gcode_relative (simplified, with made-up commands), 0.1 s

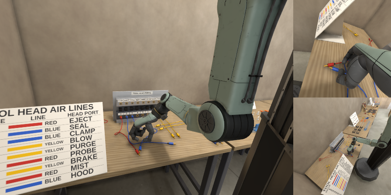R 370 -136 40, -6 17 -98, 96 27 -2, 9, tips 22 36 128, 24 77 130, 8 52 89, -13 48 79. Base. Camera 103 386 491, 41 -85 -32, -89 -45 6

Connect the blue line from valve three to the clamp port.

G91 G1 X-0.4 Y0.9 Z-1.4 A-0.3 B-0.4 C1.4 S8.7
